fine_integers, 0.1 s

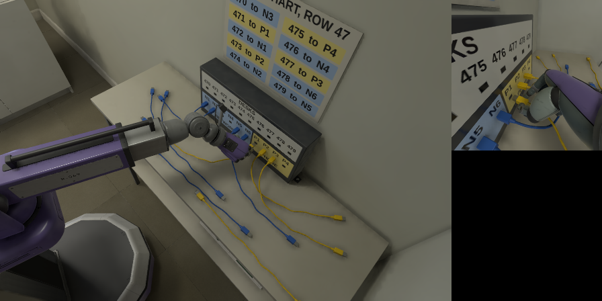R 773 -139 81, 61 17 -78, 27 -96 0, 0, tips 17 37 121, 16 62 122, 7 33 70, -8 29 64, -17 31 56. Base. Camera 379 -552 873, 33 46 -82, 85 -52 5
77253,-13874,8101,-28567,-3869,-10089,0,1700,3675,12145,1571,6240,12214,701,3251,6959,-753,2905,6406,-1663,3127,5619,0,0,0

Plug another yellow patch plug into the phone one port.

77905,-13784,8205,-28484,-4228,-9905,0,1803,4492,11849,1692,5338,12006,699,3250,6917,-783,2905,6353,-1657,3129,5726,10,8,2
